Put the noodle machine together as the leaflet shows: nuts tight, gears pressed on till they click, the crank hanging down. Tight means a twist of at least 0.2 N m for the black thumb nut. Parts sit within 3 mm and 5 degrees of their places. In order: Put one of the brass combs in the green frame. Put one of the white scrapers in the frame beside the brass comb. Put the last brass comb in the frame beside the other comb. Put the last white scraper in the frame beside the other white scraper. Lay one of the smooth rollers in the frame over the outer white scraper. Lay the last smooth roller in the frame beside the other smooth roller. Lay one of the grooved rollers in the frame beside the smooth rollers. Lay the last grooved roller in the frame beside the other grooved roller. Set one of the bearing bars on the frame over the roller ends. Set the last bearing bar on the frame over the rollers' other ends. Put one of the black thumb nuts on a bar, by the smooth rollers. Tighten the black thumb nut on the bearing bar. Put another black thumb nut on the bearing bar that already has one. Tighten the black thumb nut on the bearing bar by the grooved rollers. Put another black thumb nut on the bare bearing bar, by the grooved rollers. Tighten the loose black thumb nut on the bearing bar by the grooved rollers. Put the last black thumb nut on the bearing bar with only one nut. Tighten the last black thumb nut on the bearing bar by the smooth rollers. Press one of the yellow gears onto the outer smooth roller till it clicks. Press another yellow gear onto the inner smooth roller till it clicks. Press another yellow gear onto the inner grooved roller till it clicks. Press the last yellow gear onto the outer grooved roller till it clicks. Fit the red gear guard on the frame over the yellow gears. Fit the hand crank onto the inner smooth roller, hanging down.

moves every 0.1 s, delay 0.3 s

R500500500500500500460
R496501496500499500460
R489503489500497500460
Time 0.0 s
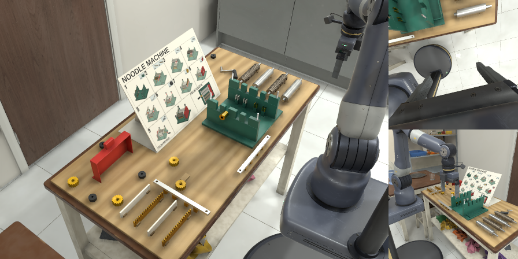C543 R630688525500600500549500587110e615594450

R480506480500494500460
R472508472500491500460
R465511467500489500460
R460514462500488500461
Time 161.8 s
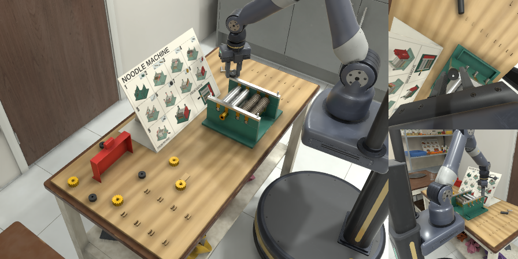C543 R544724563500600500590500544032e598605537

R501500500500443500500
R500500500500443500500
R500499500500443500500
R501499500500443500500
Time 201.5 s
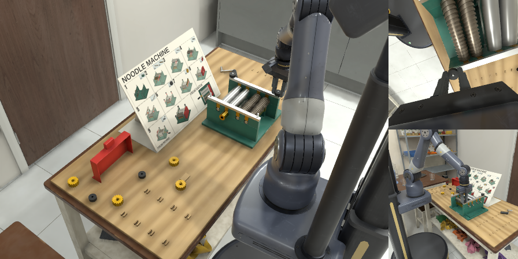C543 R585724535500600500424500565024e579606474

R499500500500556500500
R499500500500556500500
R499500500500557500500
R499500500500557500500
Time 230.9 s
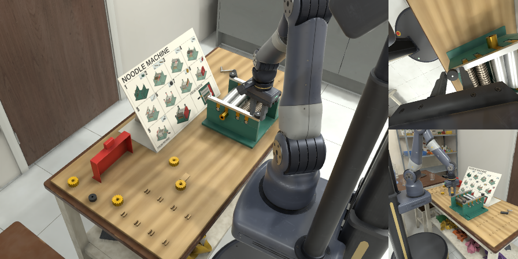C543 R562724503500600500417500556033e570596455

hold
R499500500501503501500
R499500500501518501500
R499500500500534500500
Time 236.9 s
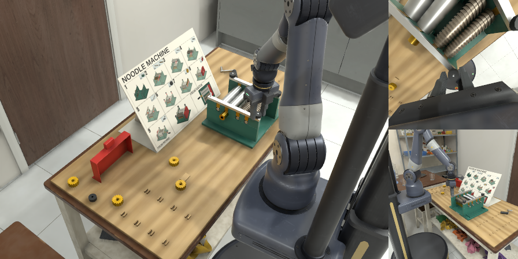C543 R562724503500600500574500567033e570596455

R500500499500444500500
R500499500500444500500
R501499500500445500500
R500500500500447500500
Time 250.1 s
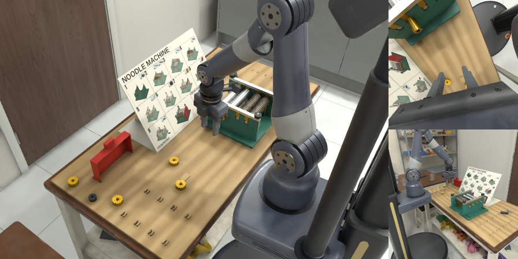C543 R514723479501600501578500438044e551596445

R446513474499453501500
R446512473499454501500
R446512473500454501500
R448512474500454500500
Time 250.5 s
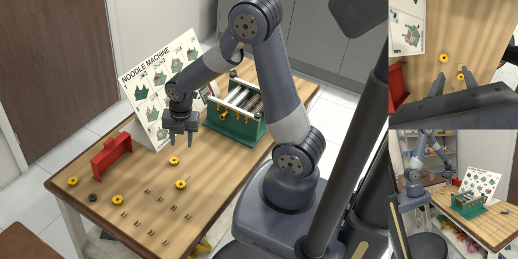C543 R491729468501600500600499503044e536602444

R448513474499453500500
R448513475499453501500
R446513474499453501500
R448513475500454501500
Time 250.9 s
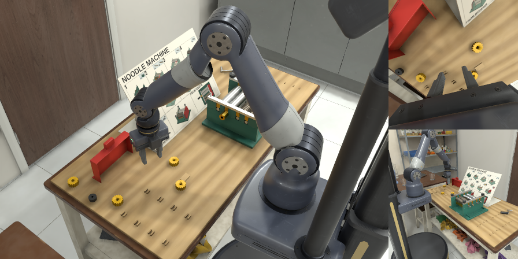C543 R468734457501600500574499567044e520611441

R450513476500456501500
R454511478500459500500
R459509481500463500500
R466507484499470501500
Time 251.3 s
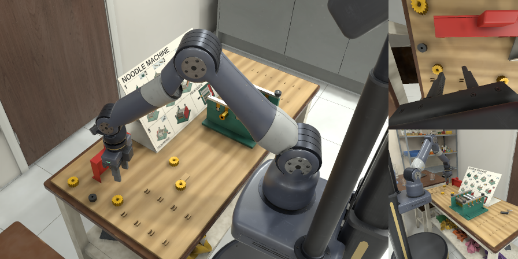C543 R445740446500600500514500599044e506623435

R473505487499477501500
R482503491500484501500
R490502494500490501500
R496500497500495501500
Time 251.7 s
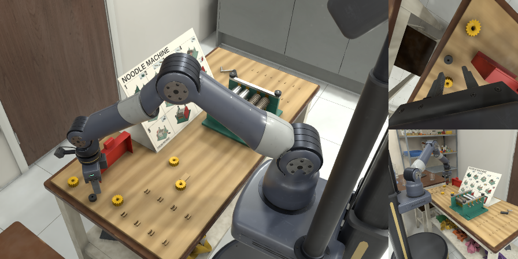C543 R429743439501600500467500594044e497635432

hold
hold
hold
hold
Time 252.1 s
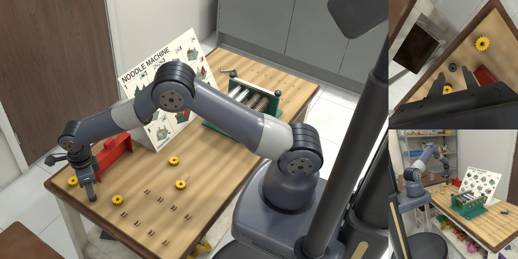C543 R426744437500600500458500591044e495637431

hold
R502499501
hold
R502498501
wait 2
R502507500
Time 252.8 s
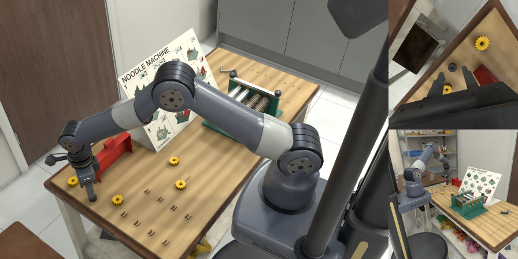C543 R426744437500600500458500591044e496637431

R502515499
R503521499
R503521499
R502518499
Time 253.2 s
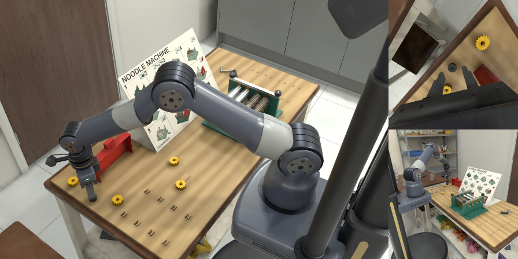C543 R426747437500600500458500591044e495639431

R501512499
R501505500
hold
hold
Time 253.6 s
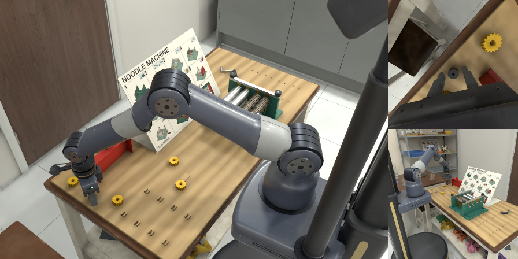C543 R427756437500600500458500591044e492643431

R501499501500500500460
R501499500500500500460
R501499500500500500460
hold
hold
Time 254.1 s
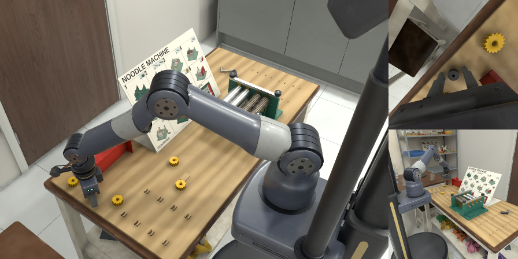C543 R427756437500600500458500591037e492644431

hold
R501495501
R501490501
R501486501
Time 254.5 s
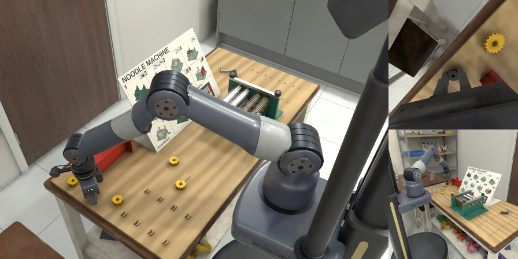C543 R427756437500600500458500591025e492644431

R502487500
R502491500
R501495500
hold
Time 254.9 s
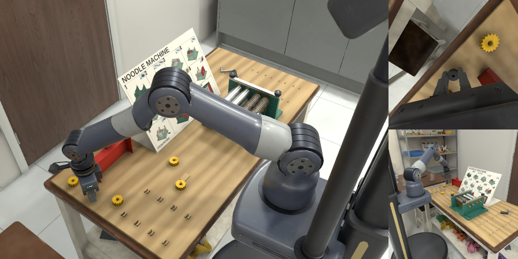C543 R427751437500600500458500591025e494641431

R501499500
hold
R501494500500501500500
R501485501500502500500
R506474506500503500500
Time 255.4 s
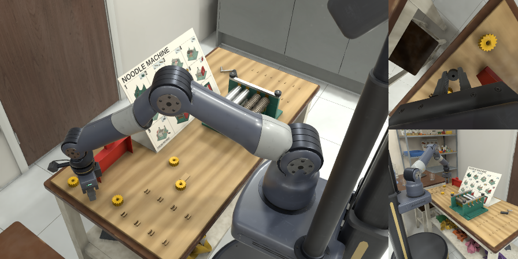C543 R427750437500600500458500591025e494640431

R515466514500505500500
R525466524499507500500
R535473534499509500500
R541480541500510500500
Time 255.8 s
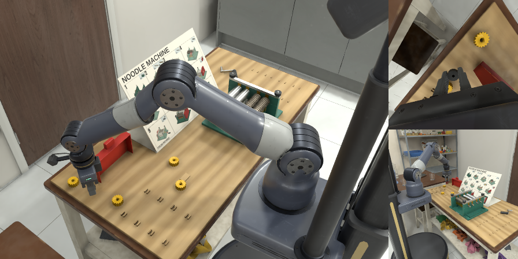C543 R431739441500600500464500593025e498633432

R543485543501510500500
R543488543500509499500
R543488544500509499500
R543488544500510500500
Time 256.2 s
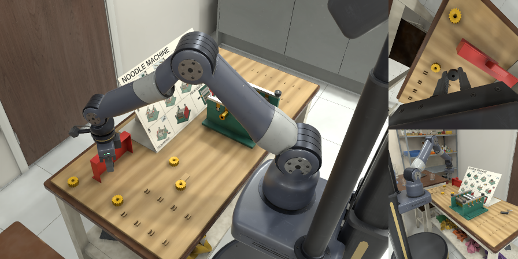C543 R446731456500600500477500597025e510620440

R543489543501510500500
R544489543501510499500
R543489543500510499500
R543489543500509500500
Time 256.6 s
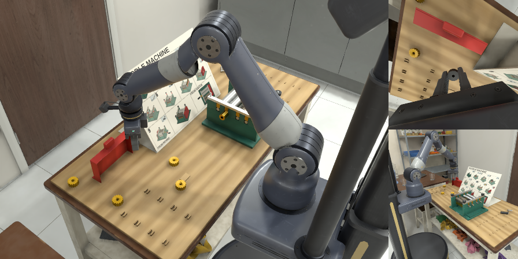C543 R464727475500600500491500600025e522612448

R543489542500509500500
R544489543501510499500
R544489542501510499500
R544488542500509500500
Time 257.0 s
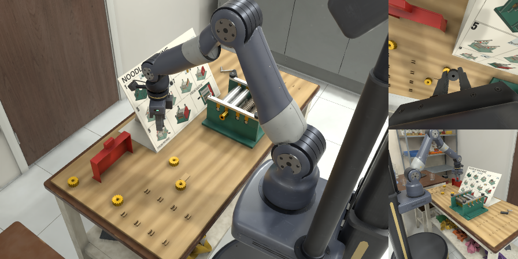C543 R483722493499600499506501600025e534607455

R544487544500509500500
R540488542500509499500
R537490538500508499500
R533494533501507499500
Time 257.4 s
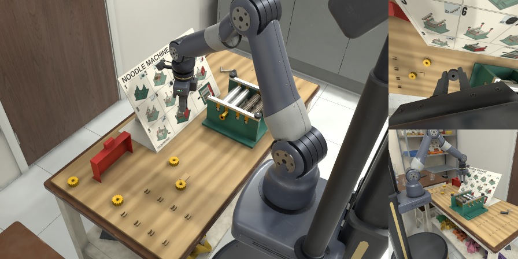C543 R503717512499600499520501598025e544605461

R528497527501507500500
R522501522500505500500
R518504517500504500500
R512506511
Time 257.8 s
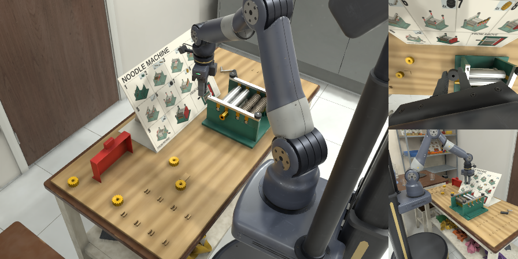C543 R517714526500600500531500595025e550606467

R506507505
R502506501
hold
R500500499
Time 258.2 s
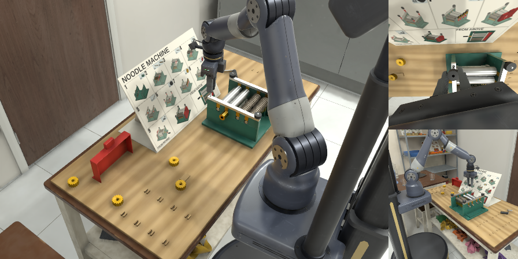C543 R523717532500600499534501594025e552607471

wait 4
R500500499
hold
hold
R500499499
hold
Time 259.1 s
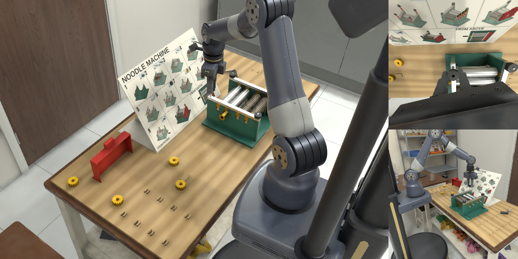C543 R522718531500600499534500594025e552608471

R500500499
R500502499
R500503499
R500503499501501500500
R500503499
R501503499500500500500
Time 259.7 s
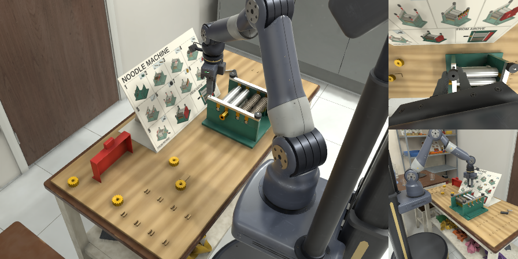C543 R522719531500600500534500594025e551608471

R502503499
hold
R500501501
R499501500
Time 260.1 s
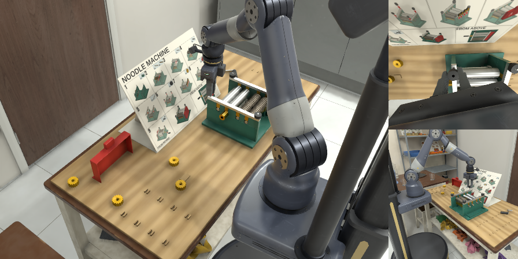C543 R522720531500600500535500594025e551608472

hold
R500501498
hold
R501500498
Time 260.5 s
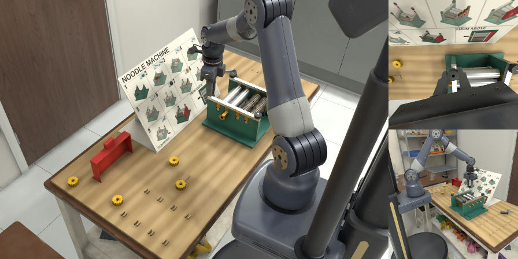C543 R522720531500600500535500594025e551608472

R501501498
hold
R501502498
hold
hold
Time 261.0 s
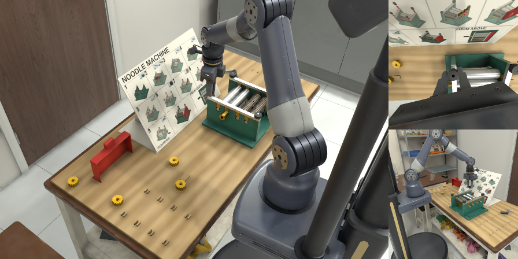C543 R522721531500600500535500594025e551608472

hold
R501501498
R501503498
R501505498
R501506498
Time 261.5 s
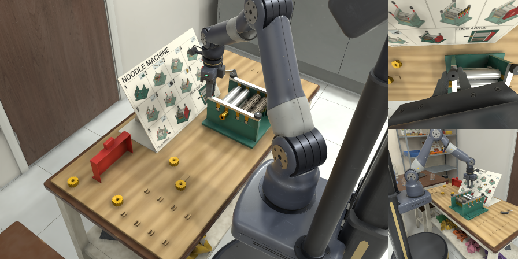C543 R522721531500600501535500594025e551609472

R501505499
R501504499
hold
R501501498500503500500
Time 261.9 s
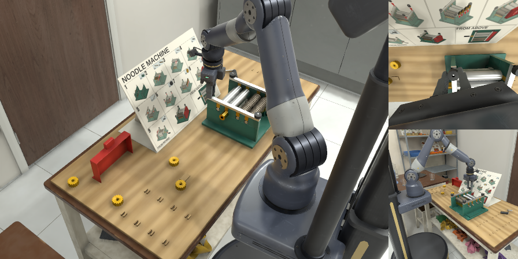C543 R522723531500600500535500594025e550610473

R501501498500517500500
R501501498499532500500
R501501498499544500500
R501501498500552500500
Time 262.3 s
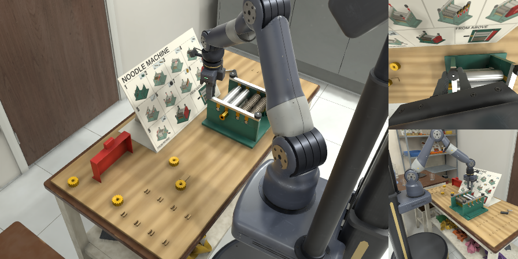C543 R522724531500600501545500589025e550610473

R501501498499555500500
R500501498499556500500
R500501498500556500500
R500501498500555500500
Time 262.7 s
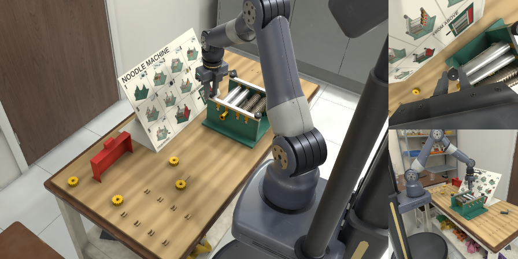C543 R522724531500600500593500537025e550610474

R500501498500555500500
R500501498500555501500
R500501498500556501500
R500501498500555500500
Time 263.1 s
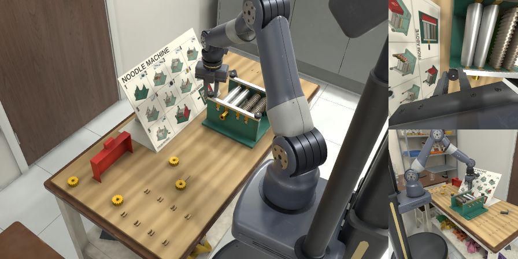C543 R522724531500600500590500457025e550610474

R500501498500555500500
R500501498500556501500
R499501498500556501500
R499501498500555500500
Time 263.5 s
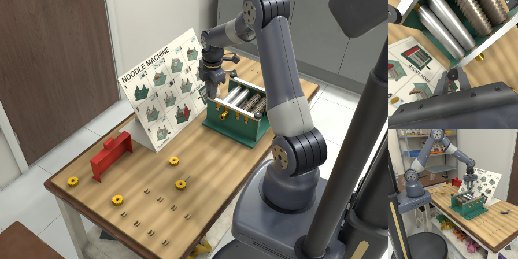C543 R522724531500600500520500402025e550610474

R500501498500552500500
R500501499500547500500
R500501499500537500500
R499500499500526500500
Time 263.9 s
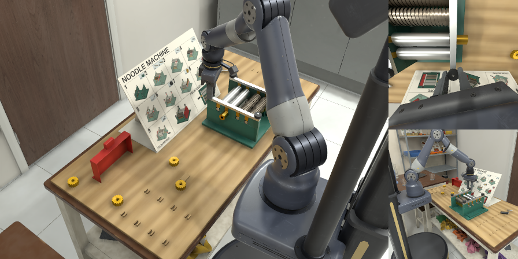C543 R522724531500600500452500412025e550610474

R499500499500513500500
hold
R499500499500501500500
hold
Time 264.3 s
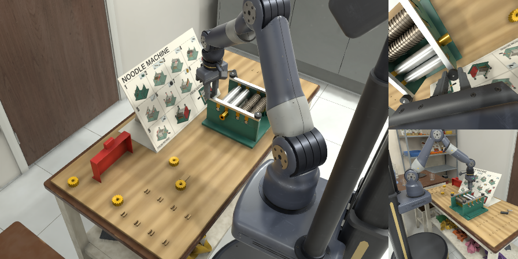C543 R522724531500600500422500438025e550610474

hold
R500500499500500500514
R500500499500500500508
hold
R500500500
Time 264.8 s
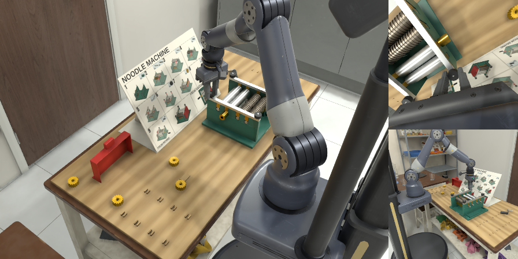C543 R522724531500600500421500439026e550610474

R500500500500497500500
R500500500500483500500
R500499499500466500500
R501499499500453500500
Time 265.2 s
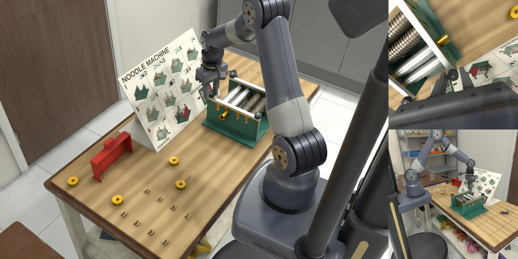C543 R522724531500600500422500437033e550610474

R501499499500446500500
R500500500500444500500
R500499500500444500500
R501499500500444500500
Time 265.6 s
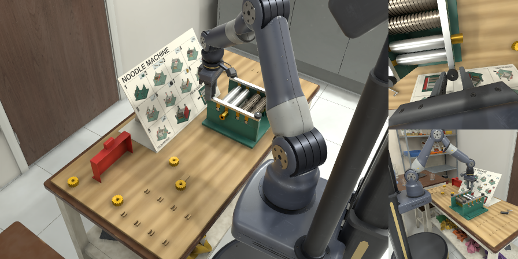C543 R522724531500600500476500403033e550610474

R501499499499444500500
R500500499499443500500
R500500500500443500500
R500500500500444501500
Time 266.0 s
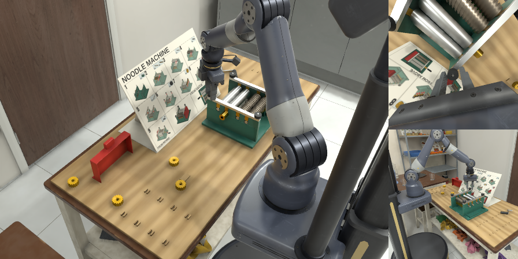C543 R522724531500600500557500418033e550610474

R501499500500442500500
R501499499500443500500
R500499499500443500500
R501500499500443500500
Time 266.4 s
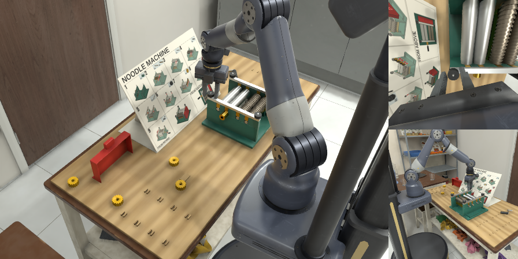C543 R522724531500600500599500489033e550610474

R501500500500443500500
R500499500500443500500
R500499500500443500500
R500499499500443500500
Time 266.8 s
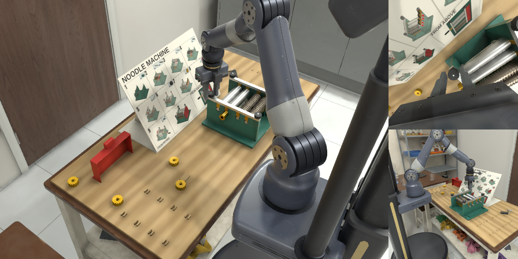C543 R522724531500600500573500569033e550610474

R501500500500445500500
R501500500500447500500
R501499499500452500500
R500499499500462500500
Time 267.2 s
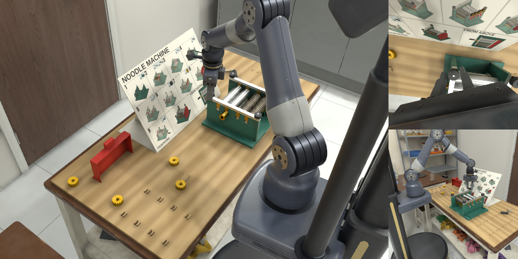C543 R522724531500600500496500600033e550610474

R500499500500474500468
R500500500500486500500
hold
hold
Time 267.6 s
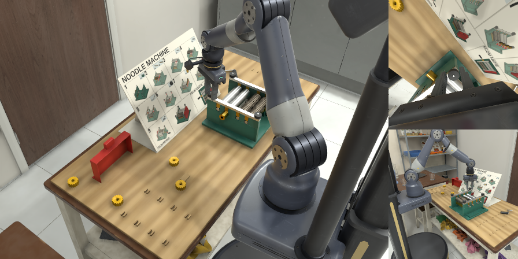C543 R522724531500600500442500581033e550610474

R501500499501503500500
R500500499501517500500
R500500499500534500500
R500500499500547500500
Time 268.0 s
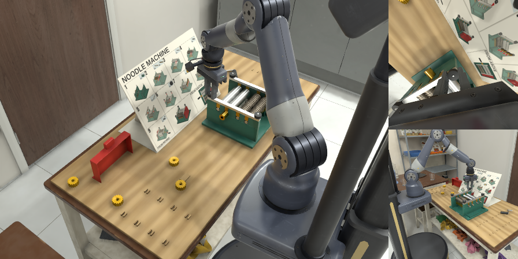C543 R522724531500600500440500580025e550610474

R501500499500554500500
R501500499500556500500
R501500499500556500500
R501500498500557500500
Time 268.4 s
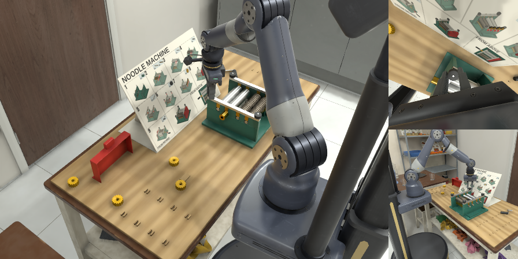C543 R522724531500600500500500600025e550610474

R501500498500557500500
R501499498500557500500
R500499498500557500500
R500499498500558500500
